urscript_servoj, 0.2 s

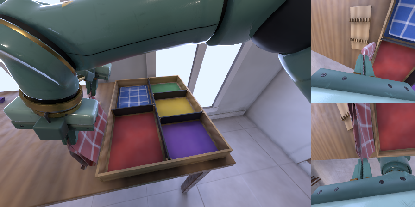R joints 141 -11 -95 91 -77 68 69, 358 206 202, -1 34 -94, 18 -92 -34, 4. L joints 146 27 -126 88 -103 118 -164, 550 241 202, -11 33 -94, 14 -93 -34, 4. Torso joints 177. Base. Head 0 42. Camera 227 1 434, 74 0 -67, 0 -100 0
servoj([2.4600, -0.1949, -1.6668, 1.5951, -1.3444, 1.1947, 1.2012]) # right
rq_move(246) # right
servoj([2.5439, 0.4659, -2.2047, 1.5372, -1.7979, 2.0665, -2.8651]) # left
rq_move(245) # left
set_torso([0.177])
set_base([0.000, 0.000, 0.0000])
set_head([0.0003, 0.7325])

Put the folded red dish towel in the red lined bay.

servoj([2.4453, -0.1246, -1.6880, 1.6884, -1.3607, 1.1622, 1.2247]) # right
rq_move(255) # right
servoj([2.5028, 0.4115, -2.1771, 1.5053, -1.7876, 2.0539, -2.8241]) # left
rq_move(251) # left
set_base([0.000, 0.000, 0.0003])
set_head([0.0022, 0.7326])
